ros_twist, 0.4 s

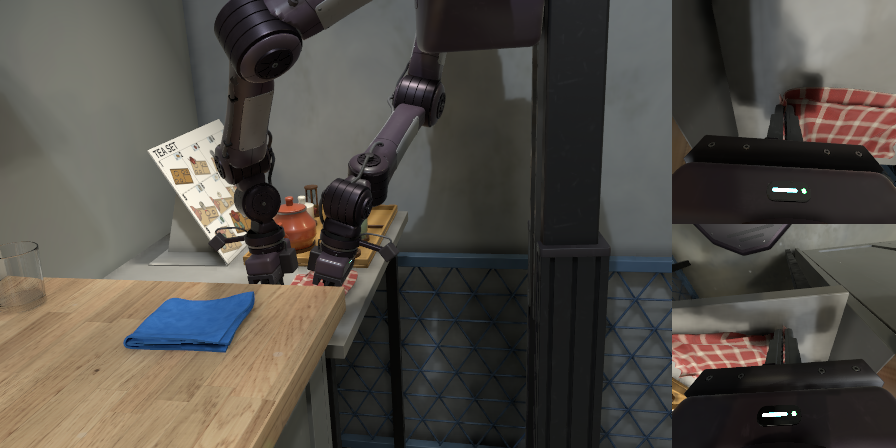R 309 110 18, 25 -2 -97, 10 99 1, 3. L 391 107 17, -11 1 -99, -10 -99 0, 3. Base. Camera 111 1169 515, 15 -94 -30, -99 -14 -7

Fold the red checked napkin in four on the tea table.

right_twist: {linear: {x: -0.007, y: -0.061, z: 0.082}, angular: {x: 0.00, y: 0.00, z: 0.00}}
right_gripper: {position: 0.006}
left_twist: {linear: {x: -0.007, y: -0.060, z: 0.082}, angular: {x: 0.00, y: 0.00, z: 0.00}}
left_gripper: {position: 0.005}
cmd_vel: {linear: {x: 0.000, y: 0.000}, angular: {z: 0.000}}
